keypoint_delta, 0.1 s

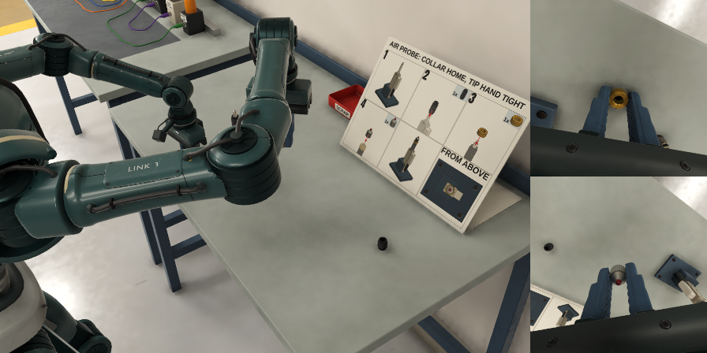R -10 592 853, 0 100 0, -97 0 24, 18. L -251 836 1123, 0 100 0, -66 0 75, 21. Base. Camera 850, -4 62 78, 100 7 0

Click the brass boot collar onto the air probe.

R500500500483500504517500496 L499495499514500485487500516
